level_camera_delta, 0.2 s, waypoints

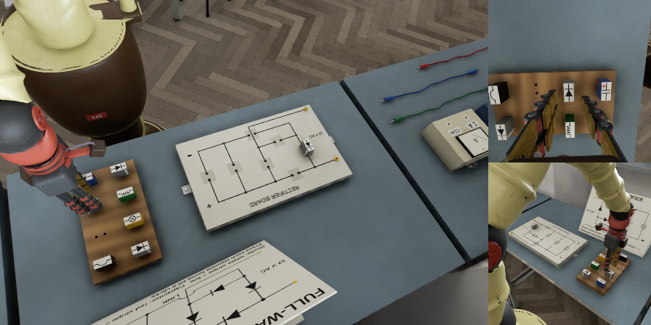R -287 647 240, 1 100 1, -40 -1 91, 38. Camera 743, 8 88 46, 100 -9 0

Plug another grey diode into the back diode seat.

R494506497499501501500
